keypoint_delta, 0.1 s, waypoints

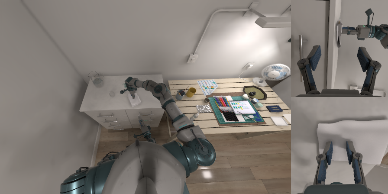R -127 834 531, 1 100 0, 42 -1 -91, 30. L -50 837 291, -43 5 90, -3 -100 5, 77. Base. Head -15 58. Camera 1702, 0 85 53, 100 0 0

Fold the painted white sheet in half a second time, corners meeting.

R501510498499499501499500501 L495503520500505499500493500 E501500
